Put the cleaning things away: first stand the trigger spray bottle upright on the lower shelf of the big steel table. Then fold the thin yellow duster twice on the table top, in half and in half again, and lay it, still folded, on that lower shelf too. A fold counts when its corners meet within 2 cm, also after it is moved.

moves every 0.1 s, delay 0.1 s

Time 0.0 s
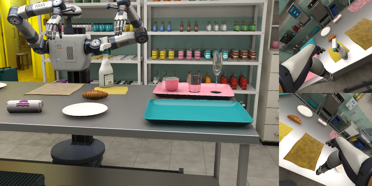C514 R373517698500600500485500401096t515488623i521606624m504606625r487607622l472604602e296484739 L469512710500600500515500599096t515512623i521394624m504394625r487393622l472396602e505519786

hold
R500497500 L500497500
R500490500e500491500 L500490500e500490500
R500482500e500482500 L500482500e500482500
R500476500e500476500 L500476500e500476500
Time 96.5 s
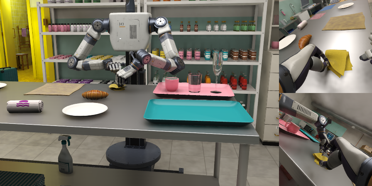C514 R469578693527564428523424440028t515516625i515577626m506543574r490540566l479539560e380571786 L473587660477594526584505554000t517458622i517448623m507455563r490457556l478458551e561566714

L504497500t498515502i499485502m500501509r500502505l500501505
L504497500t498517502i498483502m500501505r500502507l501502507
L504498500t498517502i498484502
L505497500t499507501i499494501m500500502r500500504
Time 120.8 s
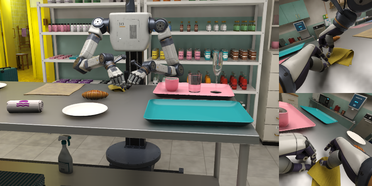C514 R478588650535593490526480406024t516519625i516574625m507543574r490540566l479539559e401568739 L484590665450580468520547586000t515462624i516444625m506456574r490460566l479461560e567582761

Lt498507502
R500501499
hold
hold
R500491500 L503493500
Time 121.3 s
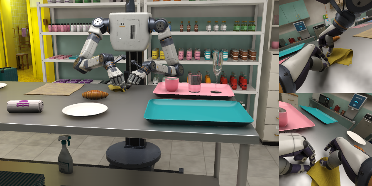C514 R478588650535593490526480406024t515519624i516574625m507543574r490540566l479539559e401567738 L484590665450580468520547586000t515462624i516444625m506456574r490460566l479461560e567582761

R499482501500499501500 L506484500501500500500
R497481503500495504500 L511475501504501499500t499503500
R495487507501491507500 L516472502507502497500t501496499
R493492509501488509500 L520471503510503496500t501495499
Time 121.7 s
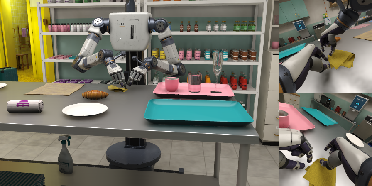C514 R477583650532594491531481407024t515520624i516574625m507543574r490540566l479539559e400565736 L487583666450582471521543588003t514468626i516444625m506456574r490460566l479461560e570581759

R492495510501486510500 L522473503513504495500t501496499
R491496511501486510500 L523474504514505495500
R492496511501486511500 L523474505514505495500
R492496511501486511500 L523475505514505495500
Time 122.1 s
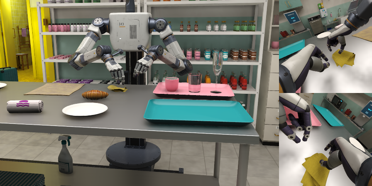C514 R473580655519598497550487415024t515520624i516574625m507543574r490540566l479539559e395560732 L496572668454588489528526593000t515463624i516444625m506456574r490460566l479461560e580574747

R493497511501486510500 L522476504513505495500
R493497509501488509500 L519479503512504495500
R494498508501490507500 L516483503510503496500
R495498506501493505500 L512487502508502497500
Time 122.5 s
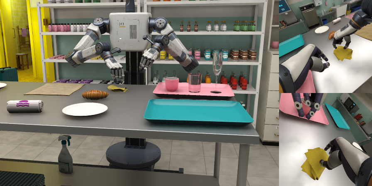C514 R470579659505600499566496425024t515520624i516574625m507543574r490540566l479539559e391554729 L505563671460591508534507594000t515463624i516444625m506456574r490460566l479461560e587565736

R497499505501495504500 L509490502506502498500
hold
R500500501500499501500 L502499500
R500500500
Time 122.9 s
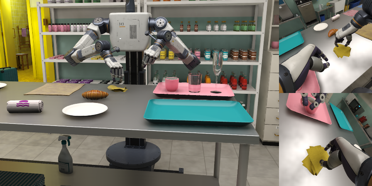C514 R468579661501600500571500430024t515520624i516574625m507543574r490540566l479539559e390552728 L508559672462591515536500593000t515463624i516444625m506456574r490460566l479461560e590561731

hold
hold
R500502500 L504501504498502500500t500512500i499487500
R500504499 L509503508495505501500t500523500i499477500
R500505499 L514504512492508501500
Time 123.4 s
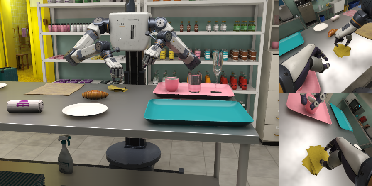C514 R468579660500600500571500430024t515520624i516574625m507543574r490540566l479539559e390552728 L509560673462592514538502592007t515469625i516438625m506456574r490460566l479461560e590561732

R500506499 L516505515490509502500
R500507498 L518506518488510503500
R499507498 L520507519487511503500
R499507499 L520506519486512502500
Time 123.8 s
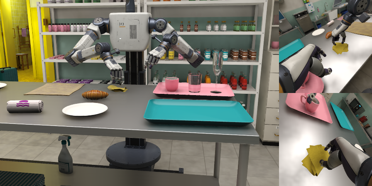C514 R468582660500600500571500430024t515520624i516574625m507543574r490540566l479539559e390553729 L516562679461592505550517585032t515486624i515421625m506456574r490460566l479461560e599559746

R499508499 L520506518487512502500
R500508499 L520507518487512503500
R500508499 L521507518487512503500
R500507499 L520507518487512502500
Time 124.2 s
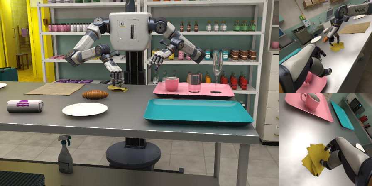C514 R468585659501600500571500430024t515520624i516574625m507543574r490540566l479539559e391554729 L523564687458591494562533571032t515486624i515421625m506456574r490460566l479461560e607554765

R499507500 L520507517487511502500
R500507500 L518506515489509502500
R500506500 L515505513491508502500
R500504499 L511504510493507501500
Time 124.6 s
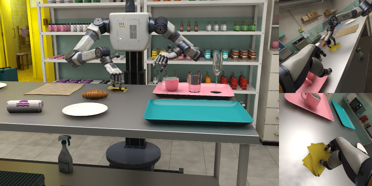C514 R468588659500600500571500430024t515520624i516574625m507543574r490540566l479539559e391555730 L531566694455588485570546554032t515486624i515421625m506456574r490460566l479461560e606553782

R500503500t500500501 L508503507495505501500
R500503500t501499501 L504502504497503500500
hold
hold
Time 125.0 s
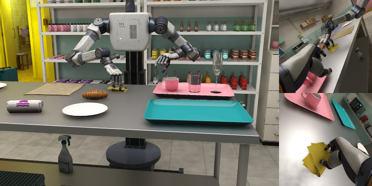C514 R468589659500600500571500430024t515520625i516574625m507543574r490540566l479539559e391555731 L534567696453586482573550547032t515486624i515421625m506456574r490460566l479461560e603554788

R500500500
hold
R500501500
R500503500
R500504500
R500504500
